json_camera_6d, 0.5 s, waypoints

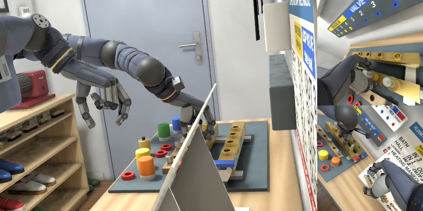R -110 29 816, 14 97 22, 99 -15 5, 40, tips 15 19 124, 24 74 125, 7 74 125, -10 40 66, -22 39 59. L 106 85 1057, 14 97 20, -88 21 -42, 38, tips 15 -20 124, 24 -74 125, 7 -74 126, -10 -40 66, -21 -39 60. Base. Camera 399, -14 -97 -21
{"right": {"position": [-0.110, 0.029, 0.816], "rotation": [-0.085, -0.205, 0.975, 0.987, -0.153, 0.053], "gripper": 0.040, "thumb": [0.015, 0.019, 0.124], "index": [0.024, 0.074, 0.125], "middle": [0.007, 0.074, 0.125], "ring": [-0.010, 0.040, 0.066], "little": [-0.022, 0.039, 0.059]}, "left": {"position": [0.106, 0.085, 1.057], "rotation": [0.450, 0.119, -0.885, -0.882, 0.213, -0.420], "gripper": 0.038, "thumb": [0.015, -0.020, 0.124], "index": [0.024, -0.074, 0.125], "middle": [0.007, -0.074, 0.126], "ring": [-0.010, -0.040, 0.066], "little": [-0.021, -0.039, 0.060]}, "base": [0.000, 0.000, 0.000]}

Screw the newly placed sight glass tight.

{"right": {"position": [-0.110, 0.029, 0.816], "rotation": [-0.085, -0.206, 0.975, 0.987, -0.153, 0.053], "gripper": 0.040, "thumb": [0.015, 0.019, 0.124], "index": [0.024, 0.075, 0.125], "middle": [0.007, 0.074, 0.124], "ring": [-0.010, 0.041, 0.066], "little": [-0.021, 0.039, 0.059]}, "left": {"position": [0.105, 0.086, 1.057], "rotation": [0.651, 0.072, -0.756, -0.747, 0.238, -0.621], "gripper": 0.011, "thumb": [0.016, -0.036, 0.121], "index": [0.023, -0.065, 0.124], "middle": [0.006, -0.064, 0.123], "ring": [-0.010, -0.040, 0.063], "little": [-0.020, -0.039, 0.057]}, "base": [0.000, 0.000, 0.000]}
